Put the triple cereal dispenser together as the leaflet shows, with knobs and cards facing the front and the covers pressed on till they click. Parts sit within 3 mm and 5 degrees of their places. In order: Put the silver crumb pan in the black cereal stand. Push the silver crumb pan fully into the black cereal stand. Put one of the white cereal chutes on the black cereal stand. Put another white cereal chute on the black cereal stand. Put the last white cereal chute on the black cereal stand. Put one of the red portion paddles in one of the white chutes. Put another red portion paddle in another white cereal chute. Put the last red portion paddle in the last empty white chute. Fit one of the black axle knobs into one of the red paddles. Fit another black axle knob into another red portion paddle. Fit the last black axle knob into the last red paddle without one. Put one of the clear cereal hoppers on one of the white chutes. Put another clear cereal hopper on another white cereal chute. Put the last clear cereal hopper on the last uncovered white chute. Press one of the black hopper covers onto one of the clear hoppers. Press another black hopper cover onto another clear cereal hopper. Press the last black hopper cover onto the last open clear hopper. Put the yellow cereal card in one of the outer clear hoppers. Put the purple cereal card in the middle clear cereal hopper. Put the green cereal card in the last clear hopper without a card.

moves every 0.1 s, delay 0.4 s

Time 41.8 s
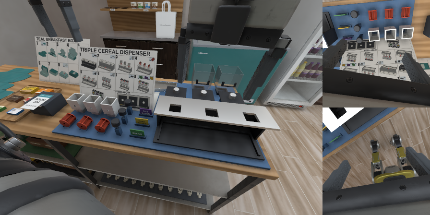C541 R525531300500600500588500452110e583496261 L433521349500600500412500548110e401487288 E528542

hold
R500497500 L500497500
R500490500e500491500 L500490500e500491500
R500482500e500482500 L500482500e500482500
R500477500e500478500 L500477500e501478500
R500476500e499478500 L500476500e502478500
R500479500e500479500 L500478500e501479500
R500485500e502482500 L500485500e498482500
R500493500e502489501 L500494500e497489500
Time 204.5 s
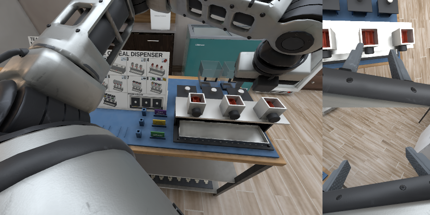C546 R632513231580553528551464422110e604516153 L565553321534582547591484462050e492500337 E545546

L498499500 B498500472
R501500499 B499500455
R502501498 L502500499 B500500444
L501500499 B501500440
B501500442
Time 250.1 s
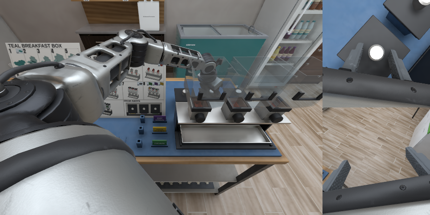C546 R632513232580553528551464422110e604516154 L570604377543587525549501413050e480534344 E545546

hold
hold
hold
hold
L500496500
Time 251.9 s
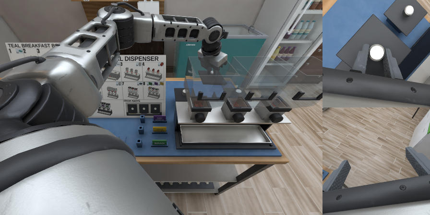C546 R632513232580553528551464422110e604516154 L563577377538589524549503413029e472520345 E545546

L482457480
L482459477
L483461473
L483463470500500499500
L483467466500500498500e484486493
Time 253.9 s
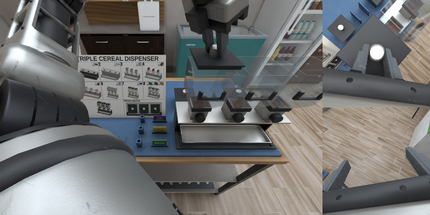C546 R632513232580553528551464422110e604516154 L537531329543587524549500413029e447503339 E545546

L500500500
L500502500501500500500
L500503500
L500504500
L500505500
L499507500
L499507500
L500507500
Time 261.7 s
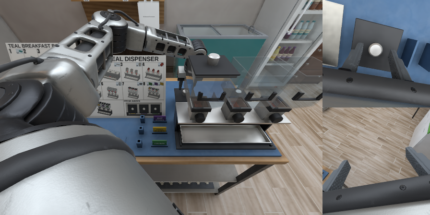C546 R632513232580553528551464422110e604516154 L534598378500597526600501499051e467524345 E545546

hold
hold
L500499499500500500468
hold
L500500500
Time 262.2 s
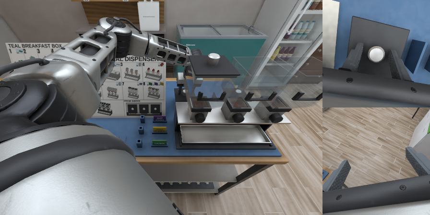C546 R632513232580553528551464422110e604516154 L534605378499596527600501499051e469528346 E545546

hold
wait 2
L500497500
L500492500
L501485500499500500500
L502478500
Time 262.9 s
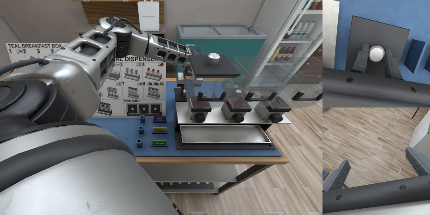C546 R632513232580553528551464422110e604516154 L534605378499596527600501499029e469528346 E545546

L504470501498500500500e500486499
L507464500497500500500e503482498
L511458500497500500500
L514454500496500501500
L515453499496500501500
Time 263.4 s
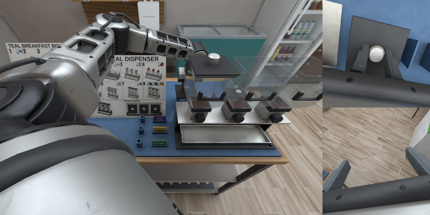C546 R632513232580553528551464422110e604516154 L535597378499597525600501499029e468525345 E545546

L515453497497500500500
L516453495498500500500
L516453494498500501500e522480491
L517454491e522478489
L517455487499500500500e520479488
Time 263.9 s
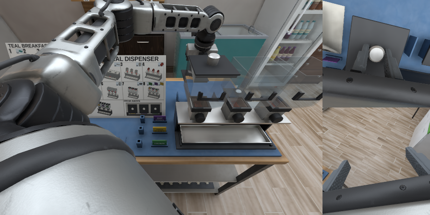C546 R632513232580553528551464422110e604516154 L542572377499598519600502498029e474516344 E545546

L517457483
L518460479
L519464473
L518469468501500500500
L518476464502500499500
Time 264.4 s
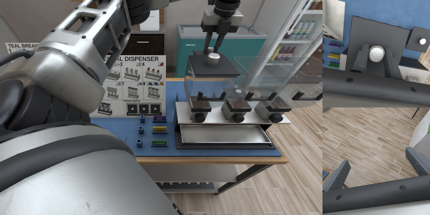C546 R632513232580553528551464422110e604516154 L550549373498599516600502498029e484505339 E545546

L518482460503500499500e509485487
L517489456503500500500e509486487
L517494456503500500500e509490488
L515500459503500499500e509493491
L512505464503500499500e508496493
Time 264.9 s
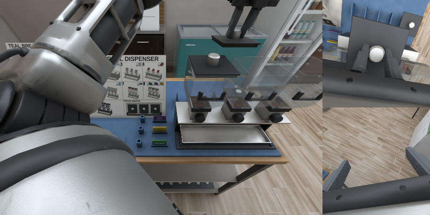C546 R632513232580553528551464422110e604516154 L561529355499598518600501498029e493497331 E545546

L509508472503500500500e507498494
L506509482502500500500
L503508491
L501506497
hold
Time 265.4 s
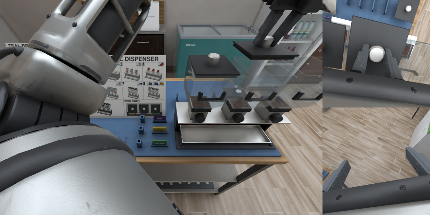C546 R632513232580553528551464422110e604516154 L569529332500597525600500499029e498491325 E545546

L500501500
hold
hold
hold
hold
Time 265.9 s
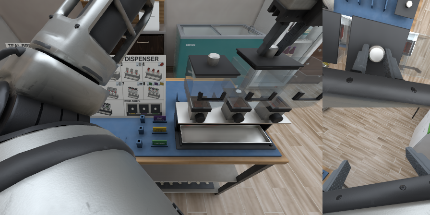C546 R632513232580553528551464422110e604516154 L570532329500597526600500499029e500492325 E545546

L500500500501500500500
L500501500501499500500
L501502500
L501504500
L500506500501500500500
L500507500
L500507500
L500507500
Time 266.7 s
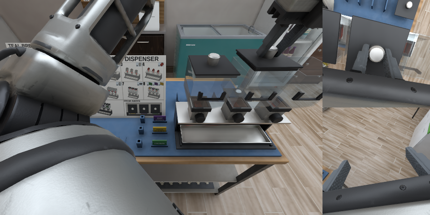C546 R632513232580553528551464422110e604516154 L570533329500596527600500499029e500492325 E545546

L500507500
L500506500
L500506500
L500507500500500500500
L501508500
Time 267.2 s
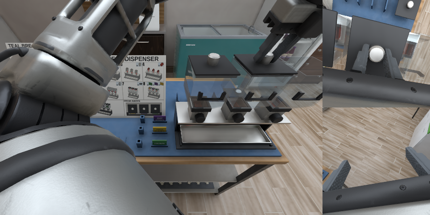C546 R632513232580553528551464422110e604516154 L570537329500596527600500499029e500494326 E545546

hold
hold
hold
L500507501
L500506501
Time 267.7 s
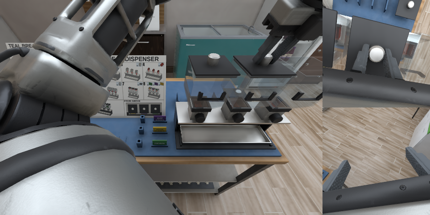C546 R632513232580553528551464422110e604516154 L570537329500596528600501500029e500494326 E545546

L500504500
L500501500
L500499500
L500497500
L500496500
L500495500
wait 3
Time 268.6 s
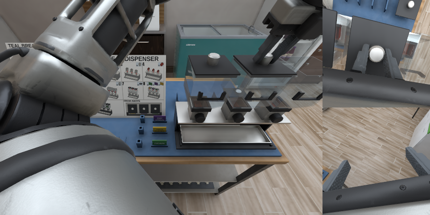C546 R632513232580553528551464422110e604516154 L570537329499596527600501499029e500494326 E545546

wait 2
L500500499
L500501499
L500502500
L500503500
L500502500
L500501500
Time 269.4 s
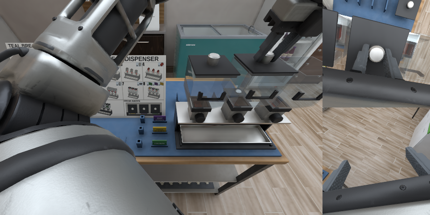C546 R632513232580553528551464422110e604516154 L570536329499596527600501499029e500494326 E545546

hold
L500501500
hold
hold
L500501500500500500522
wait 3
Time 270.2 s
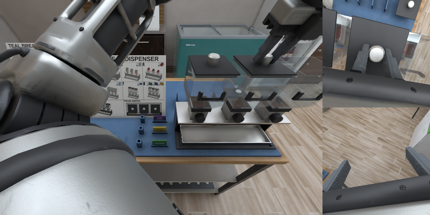C546 R632513232580553528551464422110e604516154 L570537329499596528600501500029e500494326 E545546

L500498500
L500494500
L500487501e499492495
L499480502501500500500
L496476505505500499500
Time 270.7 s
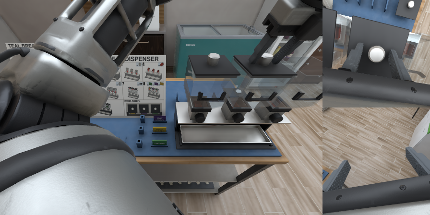C546 R632513232580553528551464422110e604516154 L570537329499596528600501500051e500494326 E545546

L491475511510500497500
L483476518515501496500
L474480523521501494500
L468483525523501493500e458486508
L464484525522501494500e454489508
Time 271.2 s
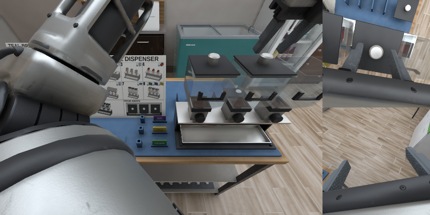C546 R632513232580553528551464422110e604516154 L569529330500595531600500499051e499490324 E545546

L461484523519502495500e453495508
L460485521516502495500
L459486520512502496500
L459486519508502497500
L459487517504502497500
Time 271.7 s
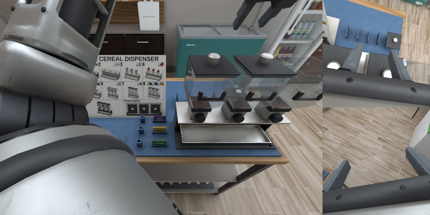C546 R632513232580553528551464422110e604516154 L555518342511577563599489495051e480483328 E545546

L459487515e455514501
L459487514496501499500e458515499
L459487512492502500500
L461488509490502500500
L466490506489501501500
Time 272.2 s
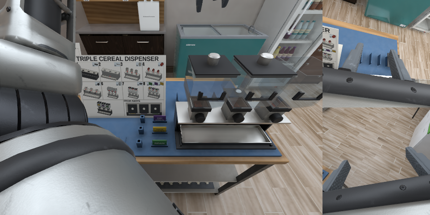C546 R632513232580553528551464422110e604516154 L532510353520561577598482488051e453488332 E545546

L474491503490500501500
L484493500492500501500
L491495499495501500500
L497499500498500500500
hold
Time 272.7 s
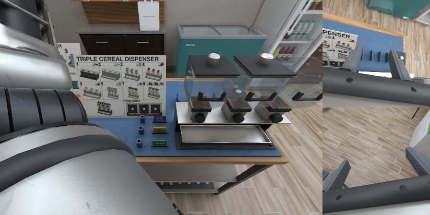C546 R632513232580553528551464422110e604516154 L511503359523571566597480488051e434497332 E545546

hold
L500500500
B500500497
B500500489
B500500479
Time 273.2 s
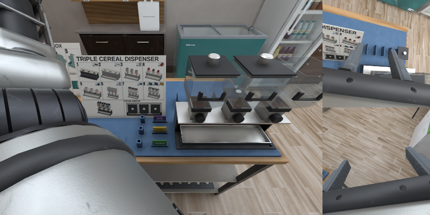C546 R632513232580553528551464422110e604516154 L506501360523576560597479489051e432498331 E545546

L501500499 B500500467
R500500499 B500500457
R500500498 L501500500 B500500448
L501500500 B500500440
B500500433
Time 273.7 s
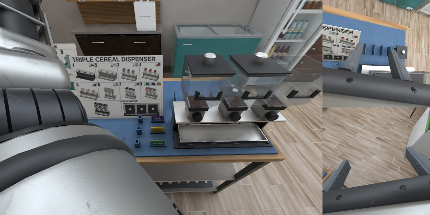C546 R632513232580553528551464422110e603516153 L506501360523576560597480489051e433498332 E545546

B500500429
L501500500 B500500426
L501500500500501500500 B500500424
B500500424
B500500426
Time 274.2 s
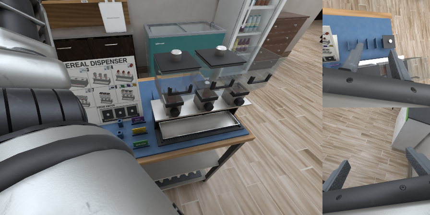C546 R632513231580553528551464422110e604516153 L506501359523576560597480489051e432498331 E545546

B500500430
B500500436
L499500500 B500500443
B500500450
B500500459
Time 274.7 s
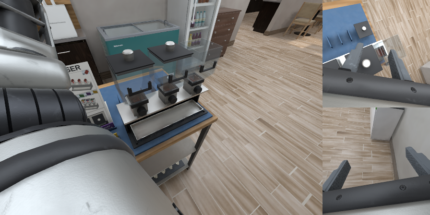C546 R632513231580553528551464422110e604516153 L506501360523577560597480488051e433498331 E545546

L499500500 B500500470
R500500501 B500500481
hold
R500500502 L499500500500499500500
R500500501
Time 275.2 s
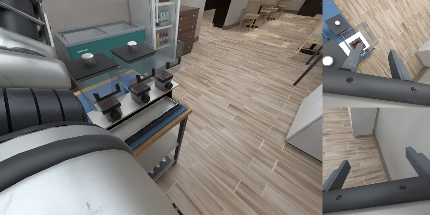C546 R632513231580553528551464422110e604516154 L506501360523577560597480488051e432498331 E545546

hold
hold
R500500500 B502500500
B508500500
B518500500
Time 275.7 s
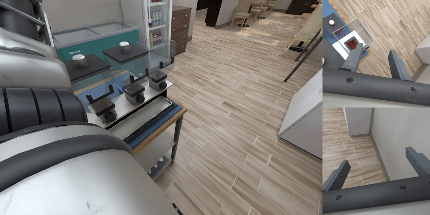C546 R632513232580553528551464422110e604516154 L506501359523576560597480489051e432498331 E545546

B529500500
B539500500
B547500500
B553500500
B558500500
B562500500
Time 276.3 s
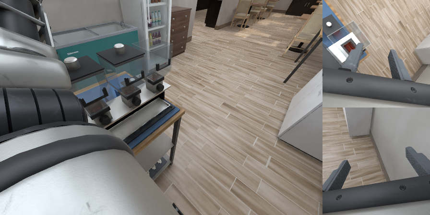C546 R632513232580553528551464422110e604516154 L506501359523576560597480489051e433498332 E545546

B565500501
B566500501
B565500500
B563500500
B559500500
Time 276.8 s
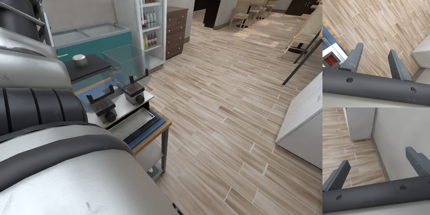C546 R632513232580553528551464422110e604516154 L506501359523576560597480489051e433498331 E545546

B553500500
B546500500
B538500500
B530500500
B520500500
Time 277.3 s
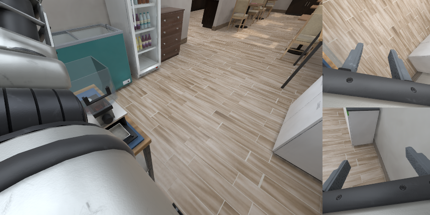C546 R632513232580553528551464422110e604516154 L506502359523577560597480489051e432498331 E545546

B510500500
B502500502
B499500506
B499500512
B501500518
